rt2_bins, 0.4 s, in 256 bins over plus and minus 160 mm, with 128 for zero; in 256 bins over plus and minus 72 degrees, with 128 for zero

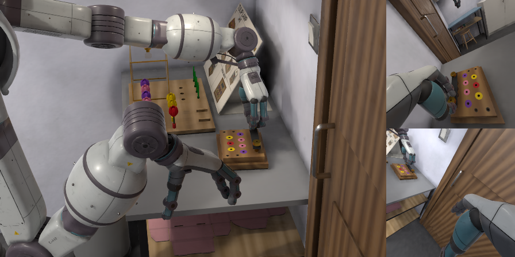R 419 -407 257, 0 0 -100, 100 0 0, 119, tips 21 -13 152, 30 130 154, 6 130 155. L 855 122 85, 1 0 -100, 3 100 0, 13, tips 21 -41 152, 33 -75 154, 8 -74 153. Base. Camera -42 -1424 1068, 36 80 -49, 90 -42 -3

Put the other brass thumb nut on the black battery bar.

0 128 128 128 128 128 128 0 128 128 128 128 128 128 128 128 128 128 130 130 128 128 156 221 128 132 129 129 125 129 128 125 129 128 128 128
